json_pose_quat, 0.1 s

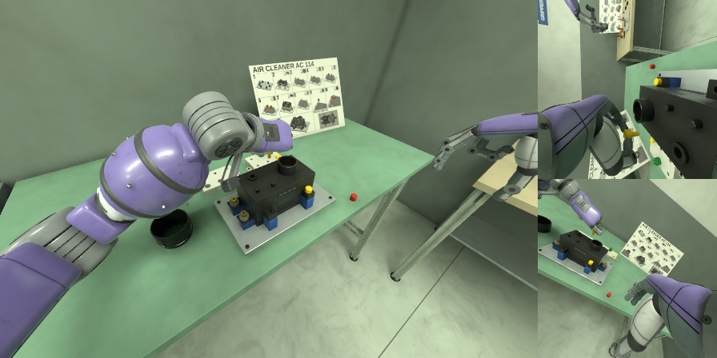R 438 -349 1052, 0 0 -100, 90 44 0, 75, tips 15 2 124, 24 92 125, 6 91 125, -10 40 66. L 588 2 1013, 74 17 -66, -25 97 -3, 5, tips 17 -32 107, 19 -60 108, 7 -44 64, -10 -43 57. Base. Head 0 41. Camera 186 0 1268, 75 0 -66, 0 -100 0
{"right": {"position": [0.438, -0.349, 1.052], "rotation": [0.001, -0.528, -0.849, 0.000], "gripper": 0.075, "thumb": [0.015, 0.002, 0.124], "index": [0.024, 0.092, 0.125], "middle": [0.006, 0.091, 0.125], "ring": [-0.010, 0.040, 0.066]}, "left": {"position": [0.588, 0.002, 1.013], "rotation": [0.413, -0.123, 0.902, 0.039], "gripper": 0.005, "thumb": [0.017, -0.032, 0.107], "index": [0.019, -0.060, 0.108], "middle": [0.007, -0.044, 0.064], "ring": [-0.010, -0.043, 0.057]}, "base": [0.000, 0.000, 0.000], "head": [0.002, 0.720]}

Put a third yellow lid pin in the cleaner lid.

{"right": {"position": [0.438, -0.348, 1.052], "middle": [0.006, 0.092, 0.125]}, "left": {"position": [0.536, 0.001, 1.013], "rotation": [0.406, -0.170, 0.896, 0.061], "gripper": 0.000, "thumb": [0.017, -0.037, 0.104], "index": [0.020, -0.053, 0.104], "middle": [0.007, -0.045, 0.063], "ring": [-0.010, -0.043, 0.056]}}
